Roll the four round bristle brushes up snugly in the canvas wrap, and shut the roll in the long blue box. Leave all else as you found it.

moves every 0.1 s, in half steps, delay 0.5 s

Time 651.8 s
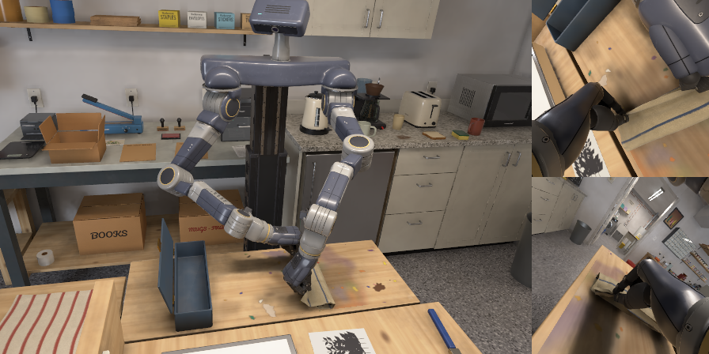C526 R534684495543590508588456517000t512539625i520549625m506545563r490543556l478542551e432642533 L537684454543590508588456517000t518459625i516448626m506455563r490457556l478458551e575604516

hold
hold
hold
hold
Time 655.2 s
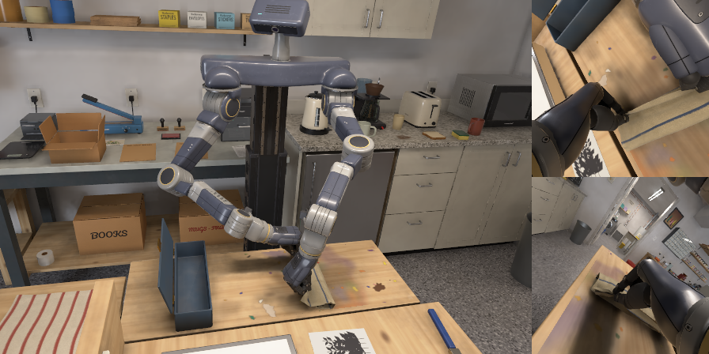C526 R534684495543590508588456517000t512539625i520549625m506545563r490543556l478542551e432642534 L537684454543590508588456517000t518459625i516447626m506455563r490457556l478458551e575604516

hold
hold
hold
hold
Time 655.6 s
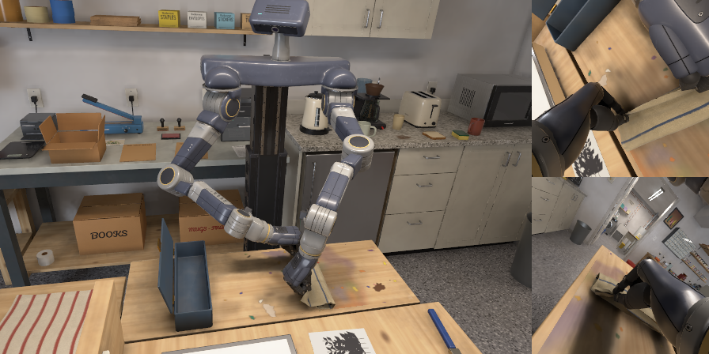C526 R534684495543590508588456517000t512539625i520549625m506545563r490543556l478542551e432642534 L537684454543590508588456517000t518459625i516448626m506455563r490457556l478458551e575604516

hold
hold
hold
hold
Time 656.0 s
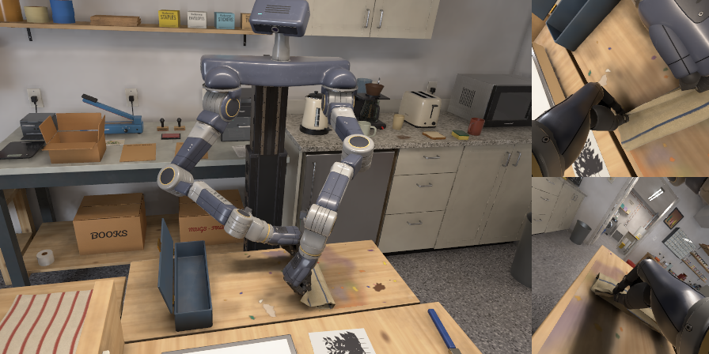C526 R534684495543590508588456517000t512539625i520549625m506545563r490543556l478542551e432642533 L537684454543590508588456517000t518459625i516447626m506455563r490457556l478458551e575604516

hold
hold
hold
hold
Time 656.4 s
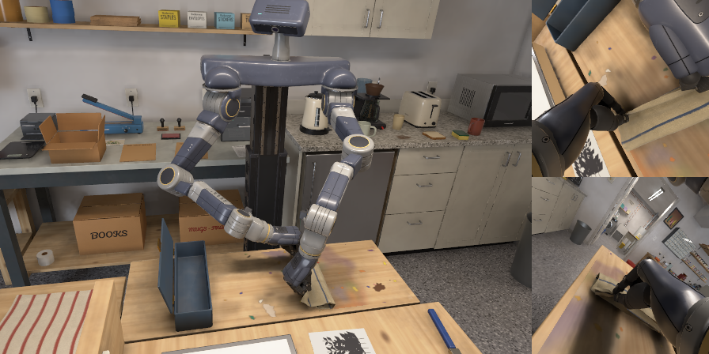C526 R534684495543590508588456517000t512539625i520549625m506545563r490543556l478542551e432642534 L537684454543590508588456517000t518459625i516448626m506455563r490457556l478458551e575604516

hold
hold
hold
hold
hold
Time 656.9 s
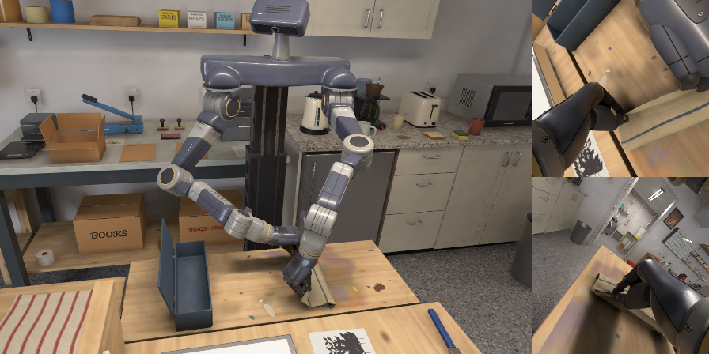C526 R534684495543590508588456517000t512539625i520549625m506545563r490543556l478542551e432642533 L537684454543590508588456517000t518459625i516448626m506455563r490457556l478458551e575604516

hold
hold
hold
hold
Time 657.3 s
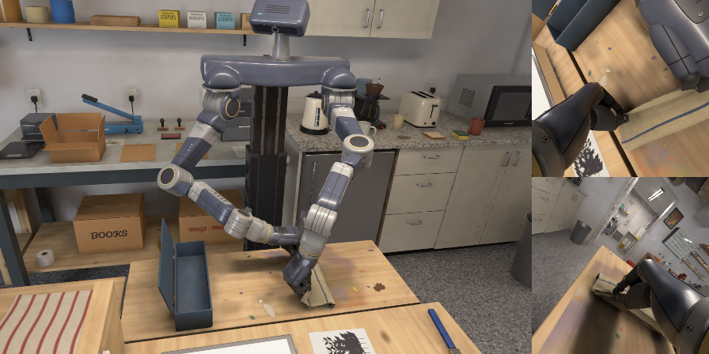C526 R534684495543590508588456517000t512539625i520549625m506545563r490543556l478542551e432642533 L537684454543590508588456517000t518459625i516448626m506455563r490457556l478458551e575604516

hold
hold
hold
hold
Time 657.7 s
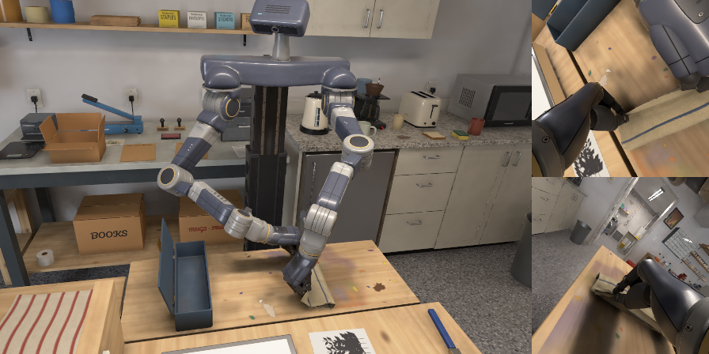C526 R534684495543590508588456517000t512539625i520549625m506545563r490543556l478542551e432642533 L537684454543590508588456517000t518459625i516448626m506455563r490457556l478458551e575604516

hold
hold
hold
hold
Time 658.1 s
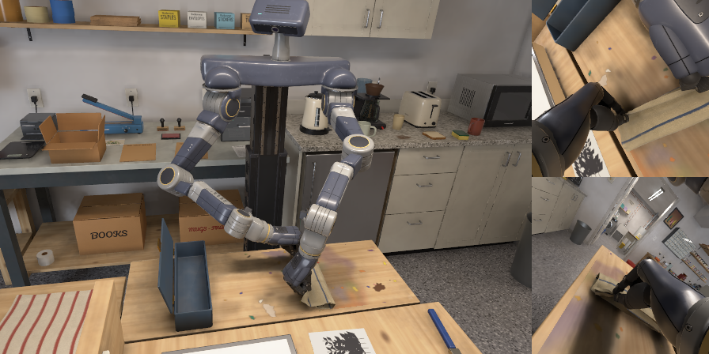C526 R534684495543590508588456517000t512539625i520549625m506545563r490543556l478542551e432642534 L537684454543590508588456517000t518459625i516448626m506455563r490457556l478458551e575604516

hold
hold
hold
hold
